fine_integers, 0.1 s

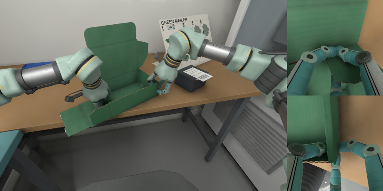R 593 -157 39, 23 26 -94, -12 -95 -29, 11, tips 0 -15 143, 11 7 142, -10 7 142. L 571 95 16, 40 3 -92, 52 81 25, 0, tips 0 8 147, 4 -1 145, -11 -3 144. Base. Camera 105 -15 402, 77 -13 -62, -17 -99 0
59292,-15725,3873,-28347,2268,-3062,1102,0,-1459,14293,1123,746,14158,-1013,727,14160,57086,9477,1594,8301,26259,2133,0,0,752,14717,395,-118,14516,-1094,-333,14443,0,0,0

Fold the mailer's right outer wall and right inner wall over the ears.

59513,-15580,2950,-28353,2262,-3027,50,0,-1268,14143,620,410,13918,-575,529,13973,57037,9448,-310,8429,26479,2048,112,0,-799,13932,-1170,718,13518,326,215,13656,-6,0,3
